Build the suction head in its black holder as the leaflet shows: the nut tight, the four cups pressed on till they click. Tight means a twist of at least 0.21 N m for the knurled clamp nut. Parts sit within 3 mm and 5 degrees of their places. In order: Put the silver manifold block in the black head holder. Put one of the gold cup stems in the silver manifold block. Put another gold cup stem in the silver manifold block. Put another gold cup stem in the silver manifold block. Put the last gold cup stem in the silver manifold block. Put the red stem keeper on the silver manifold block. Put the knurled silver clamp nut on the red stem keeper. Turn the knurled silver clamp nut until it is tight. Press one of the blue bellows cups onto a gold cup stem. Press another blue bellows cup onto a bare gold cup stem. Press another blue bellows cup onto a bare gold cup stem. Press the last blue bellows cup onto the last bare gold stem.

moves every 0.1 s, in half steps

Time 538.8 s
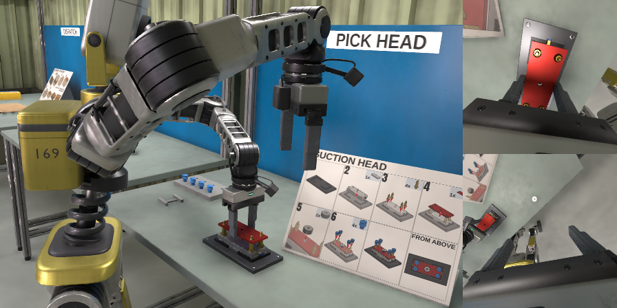C516 R529550420500600500518500402110e483508366 L511627502500600500424500435056e486556568

L500510500
L500510500
L500510500
L500510500
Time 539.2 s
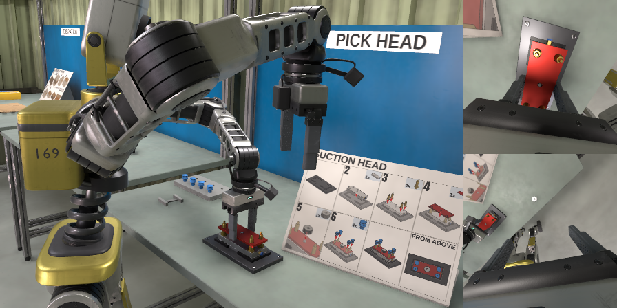C516 R529550420500600500518500402110e483508366 L511629502500600500424500435056e486557568

L500508500
L500508500
L500510500
L500510498
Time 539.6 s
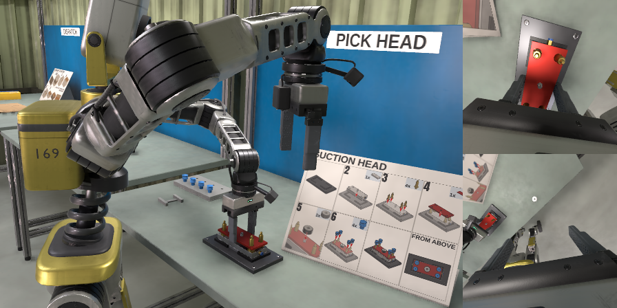C516 R529550420500600500518500402110e483508366 L511631502500600500424500435056e486558568

L500508498
L500506500
hold
L500500500
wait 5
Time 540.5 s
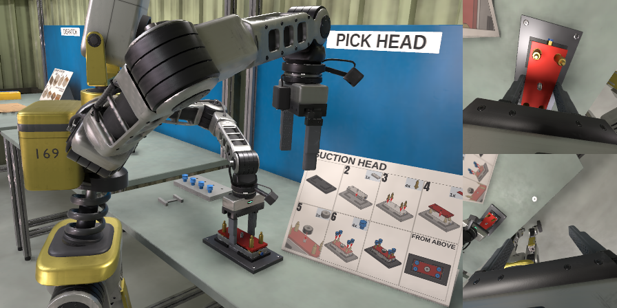C516 R529550420500600500518500402110e483508366 L511632502500600500424500435056e486559567

L500500500500500500514
L500500500500500500512
hold
hold
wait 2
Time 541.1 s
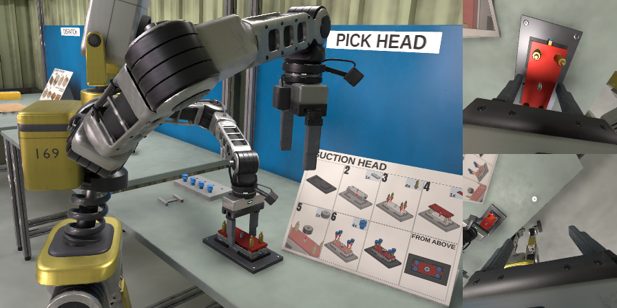C516 R529550420500600500518500402110e483508366 L511632502500600500424500435068e486559567

R504518502 L500478500
R510542505500498500500 L500452502
R514572507500496500500 L499426510500496500500
R517594509500496500460 L499410520500492500500
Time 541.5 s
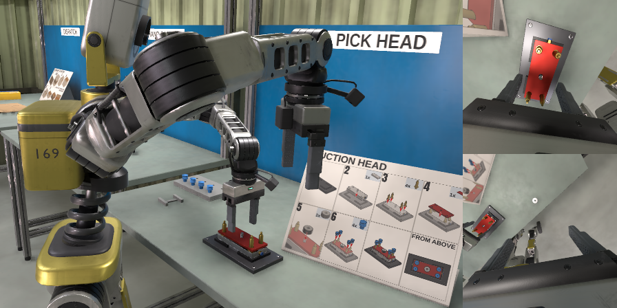C516 R531561421500600500520500402110e485511366 L511620503500600500425500434068e486554569

R519604509500496500460e528542496 L495406538500484500500
R519606509500496500460e530548498 L492412554500478500500
R519606509500494500474e528542502 L489416563500474502500
R519606511500494498500e527534508 L489418565502474502500
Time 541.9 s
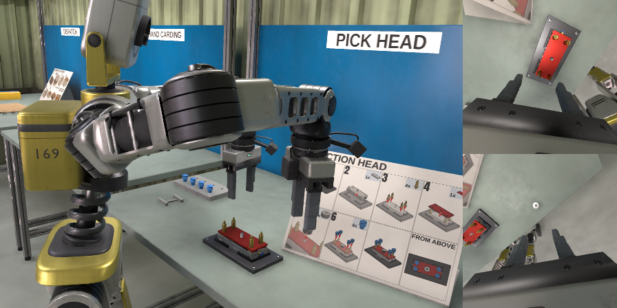C516 R536584423499600500524500403048e491520366 L509601515500600500437500422068e479544579

R519604511500494498500e529538510 L491420568502474500500
R519606509e531546512 L491422568500472500500
R519606509502496500500 L489420567500472502500
R519604509502496500500 L489420567500472502500
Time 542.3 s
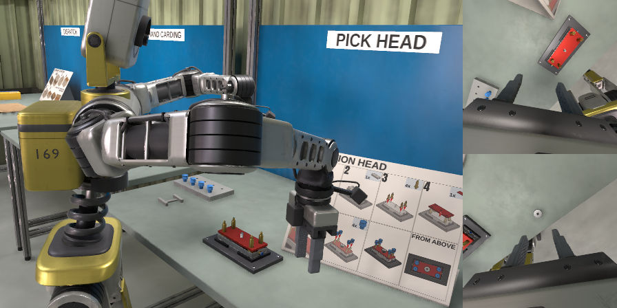C516 R539606425499600500527500404048e498529369 L507584529500600500454500411068e468537588

R519604509500494498500 L491420568500472500500
R519600509 L491420568502472500500
R515580509500496498500e523542520 L489420567502472502500
R512556505e513536511 L489422567500472502500
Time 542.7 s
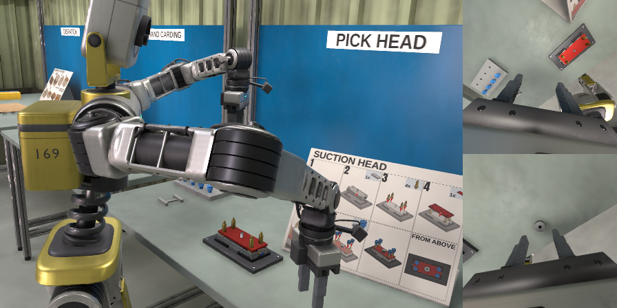C516 R543626427500600500530500405048e505538374 L505567544500600500474500404068e458532593

R506528502 L489422565500474500500
L491426564500476500500e465470507
R500500500500500500500 L492440552502480500500e470468504
L493458536502484500500e482478501
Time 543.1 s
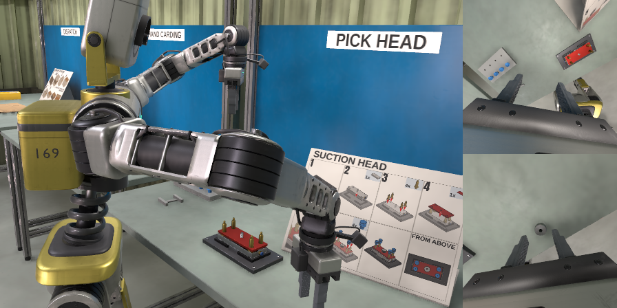C516 R543628427500600500530500405048e506541375 L503552556500600500490500401068e450526595

L499478518
hold
hold
L500500498500500500500
R500500500
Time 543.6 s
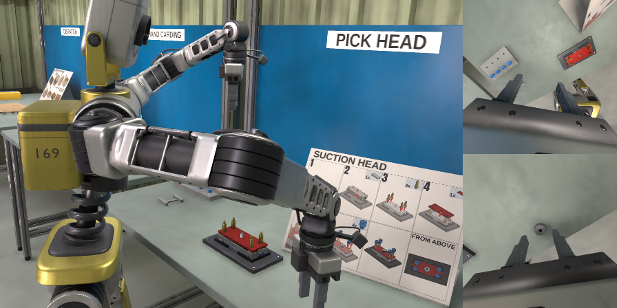C516 R543628427500600500530500405048e505540375 L503551557500600500492500400068e449525595

R498512500
R496526500 L500502500
R494536498
R494540498
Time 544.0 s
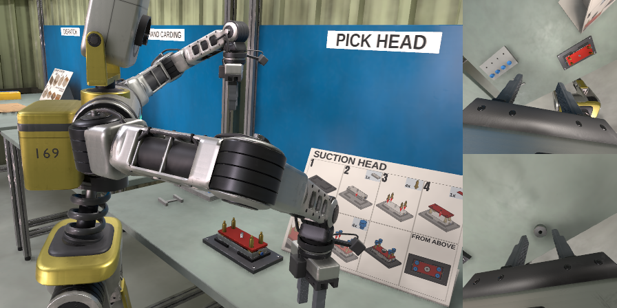C516 R543632427500600500530500405048e506543376 L503551557500600500492500400068e449525595

R496538500
R498530500
R500516500
R500506500
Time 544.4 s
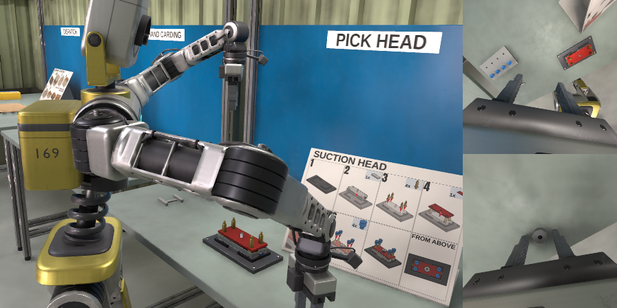C516 R542639427500600500530500405048e507546377 L503551557500600500492500400068e449525595

hold
hold
R500500500500500500460
R500498500500500500460
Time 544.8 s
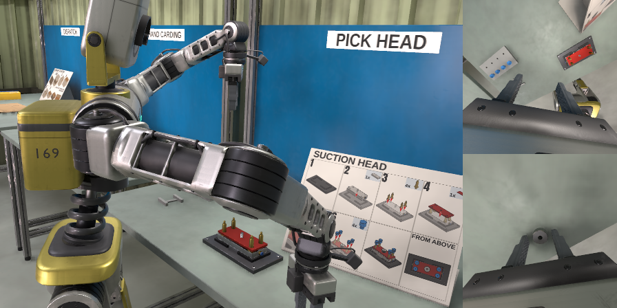C516 R542639427500600500530500405031e507546377 L503551557500600500492500400068e449525595

R500498500500500500460
R500500500500500500490
R500500500500500500490
R500500500500500500490
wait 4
R500476500
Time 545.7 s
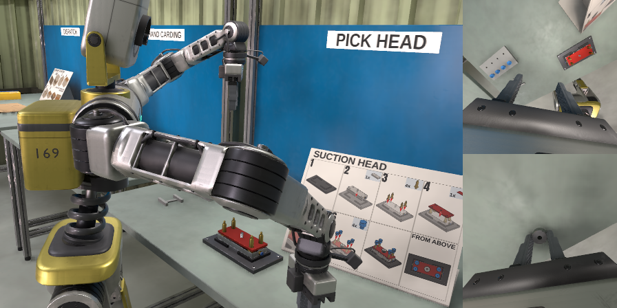C516 R542639427500600500530500405029e507546377 L503551557500600500492500400068e449525595

R500450500
R500420504
R495408510e489456489
R485416537500502500500
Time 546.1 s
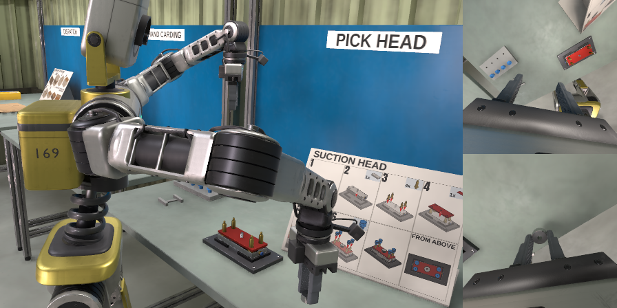C516 R542622428500600500530500405029e504539374 L503551557500600500492500400068e449525595

R475438564
R468466586500504502500
R463488596500506502500
R461500599e539490575
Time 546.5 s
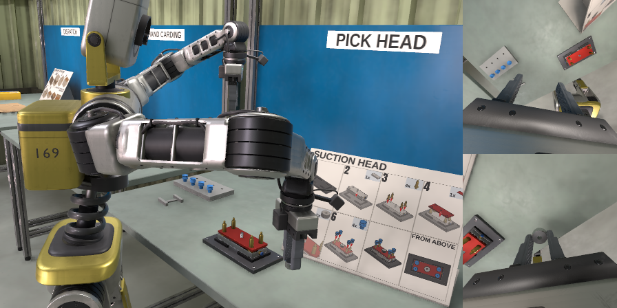C516 R534615447500600499527500404029e510535382 L503551557500600500492500400068e449525595

R462500602500504500500
R462498602500506500500
R461500599502506500500
R461500599502504500500
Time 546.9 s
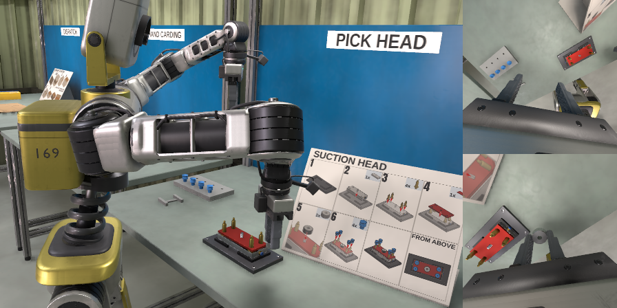C516 R526615468500600500523500403029e516534400 L503551557500600500492500400068e449525595

R463500600502504500500
R463500600500504500500e511502595
R463500600500504500500e505504597
R463508598502504498500e499512592
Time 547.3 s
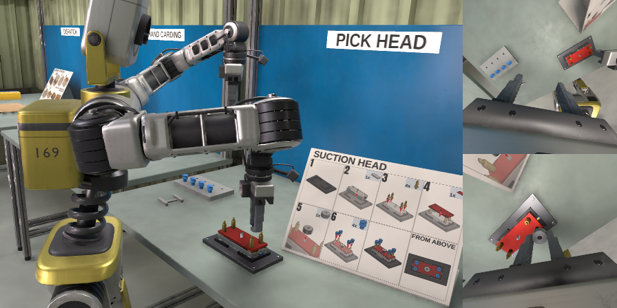C516 R519615487499600499520499402029e519535420 L503551557500600500492500400068e449525595

R465518588502504498500e494518586
R478532557e494522560
R490538525500502500500e496520532 L500498500
R500526504e499514508
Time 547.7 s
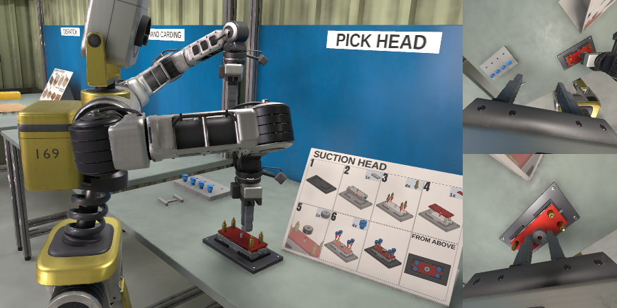C516 R514622500500600499518499402029e518539434 L503551557500600500492500400068e449525595

R502508500
hold
hold
R492502505
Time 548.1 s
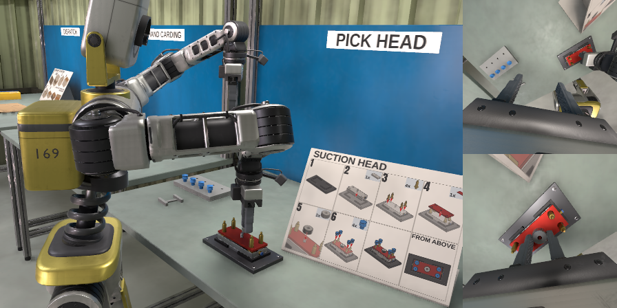C516 R514623500500600500518500402029e518540434 L503551557500600500492500400068e449525595

R483504509
R483510509
R490514505
hold
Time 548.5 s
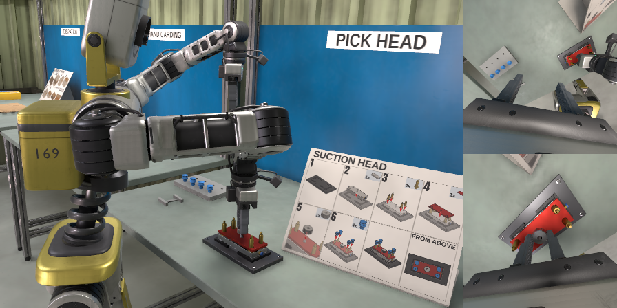C516 R511625502500600500518500402029e518541436 L503551557500600500492500400068e449525595

R500502502
R502500500
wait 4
R502502498500500500500
hold
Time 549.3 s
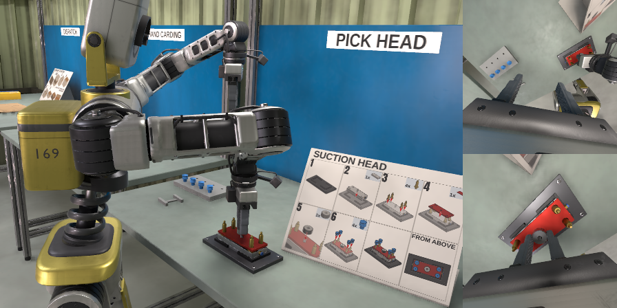C516 R511625502500600500518500402029e518541436 L503551557500600500492500400068e449525595

hold
hold
R502508498
R502512498
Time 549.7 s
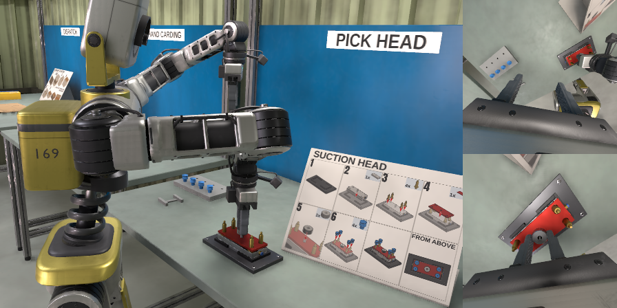C516 R511626502500600500518500402029e518542436 L503551557500600500492500400068e449525595

R502514498
R502510500
R500500500500500500500
R502500500
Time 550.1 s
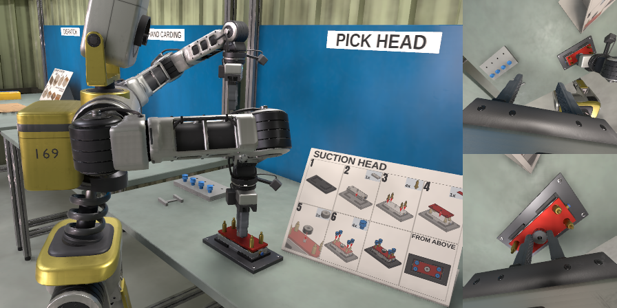C516 R511627502500600500518500402029e518543436 L503551557500600500492500400068e449525595

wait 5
R504502500
hold
R504504500
hold
hold
hold
R502504500
R500504498
hold
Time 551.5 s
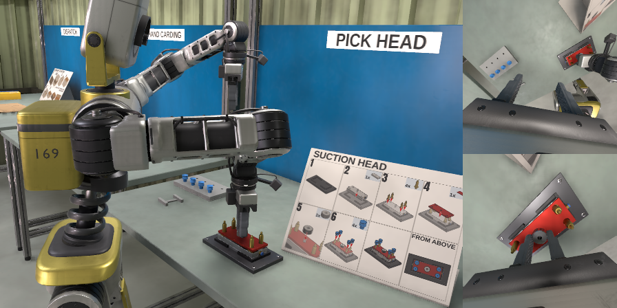C516 R511627502499600500518500402029e518543436 L503551557500600500492500400068e449525595

hold
R500504500
hold
R502506498
hold
R500504498
R498504498
hold
R500504500
R498506500
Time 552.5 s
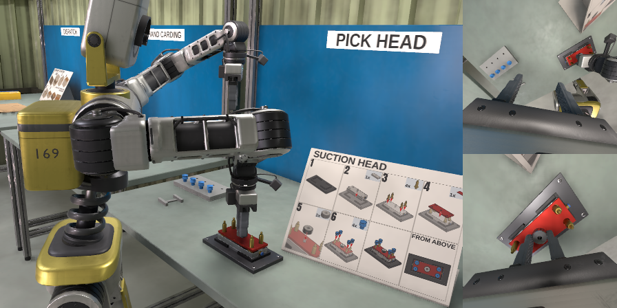C516 R511627502500600500518500402029e518543436 L503551557500600500492500400068e449525595

R498506502
R500504502
R502504502
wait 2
R504504502
R506504500
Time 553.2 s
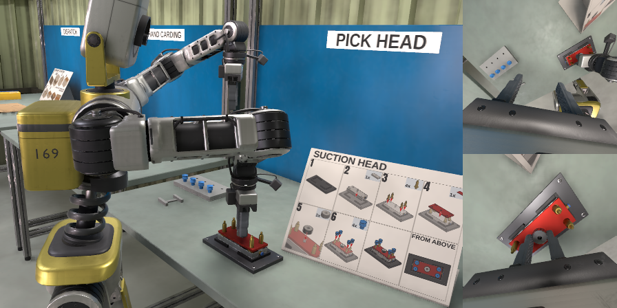C516 R511627502499600500518500402029e518543436 L503551557500600500492500400068e449525595

R504504498
hold
R504504494
R502504494
R500504494
R501506492
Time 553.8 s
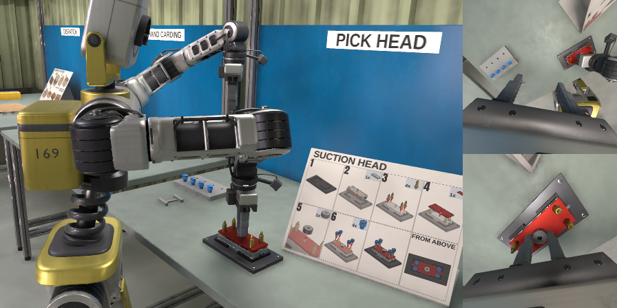C516 R511627502499600500518500402029e518543436 L503551557500600500492500400068e449525595

R499506492
R497506492
hold
R496506494
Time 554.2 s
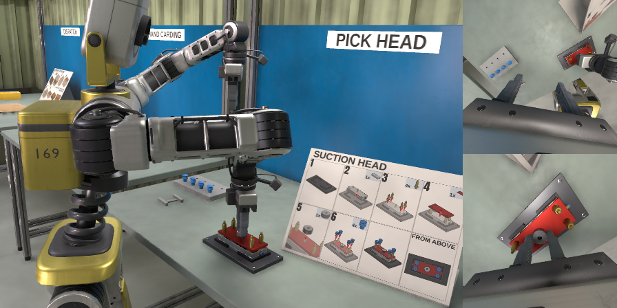C516 R511627502500600501518501402029e518543436 L503551557500600500492500400068e449525595

R496506498
R496506500
R496506502
R498506502498498500500
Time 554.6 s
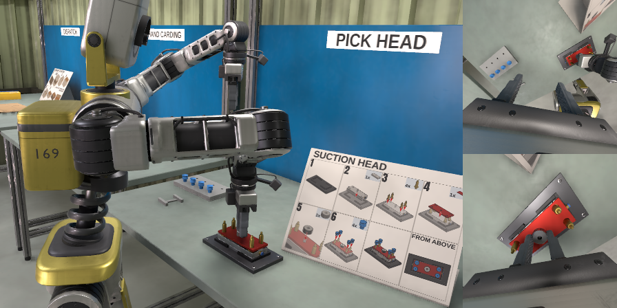C516 R511627502500600500518500402029e518543436 L503551557500600500492500400068e449525595

hold
R498504502
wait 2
R498504506
hold
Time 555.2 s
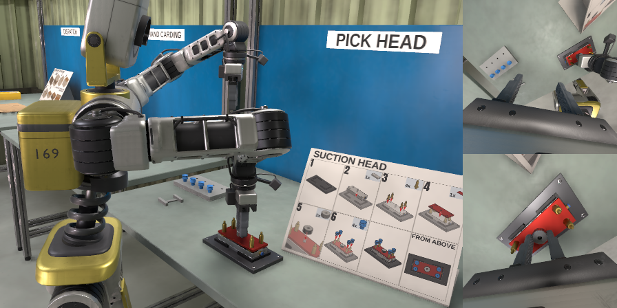C516 R511627502500600499519499402029e517543437 L503551557500600500492500400068e449525595

R497504508
R500504506
R499504508
R501504508
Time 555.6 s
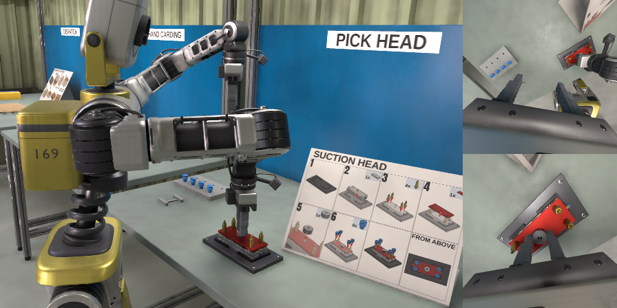C516 R511627502500600499519499402029e517543437 L503550557500600500492500400068e449525595

R503504510
R500500500500500500500
hold
hold
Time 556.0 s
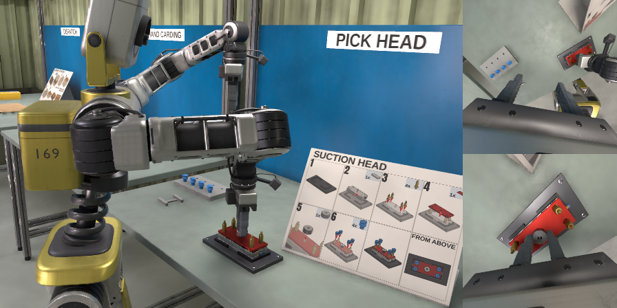C516 R511627502500600499519499402029e517543437 L503551557500600500492500400068e449525595

hold
R502500502
R502500502500500500515
R502500502500500500512
hold
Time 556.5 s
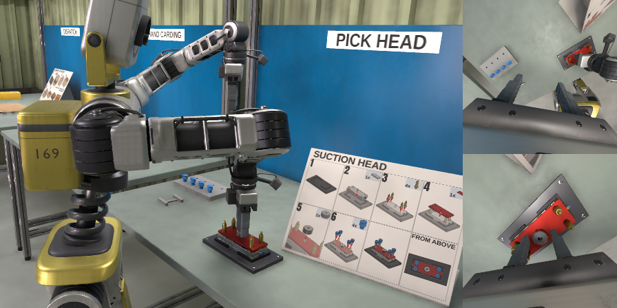C516 R511627503500600499519499402041e517543437 L503551557500600500492500400068e449525595

hold
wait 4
R498500500
R496500500
hold
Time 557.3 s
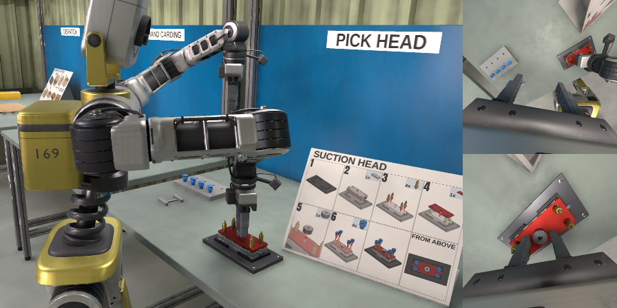C516 R511627503500600499519499402041e517543437 L503551557500600500492500400068e449525595

hold
hold
R500476500 L501514488500492500500
R500450496 L504530476500482500500
